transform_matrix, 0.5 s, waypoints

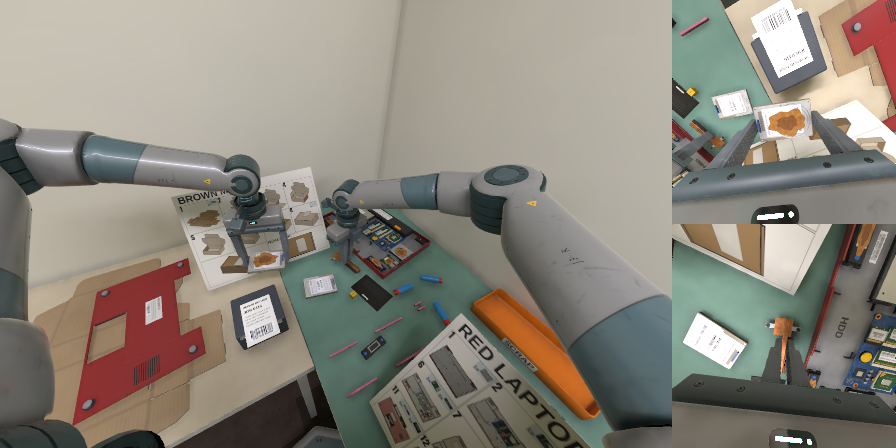R 650 55 23, 0 0 -100, 77 -64 0, 9. L 521 268 134, -1 0 -100, -31 95 0, 99. Base. Head 8 41. Camera 141 14 620, 75 11 -65, 15 -99 0
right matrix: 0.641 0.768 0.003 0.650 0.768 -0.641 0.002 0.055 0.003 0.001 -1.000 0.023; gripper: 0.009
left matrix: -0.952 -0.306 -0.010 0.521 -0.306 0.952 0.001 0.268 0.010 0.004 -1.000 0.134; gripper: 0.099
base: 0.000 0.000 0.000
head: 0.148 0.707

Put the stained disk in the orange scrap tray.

right matrix: 0.641 0.767 0.004 0.650 0.767 -0.641 0.002 0.055 0.004 0.002 -1.000 0.023; gripper: 0.021
left matrix: -0.952 -0.307 -0.010 0.521 -0.307 0.952 0.000 0.268 0.010 0.003 -1.000 0.134; gripper: 0.089
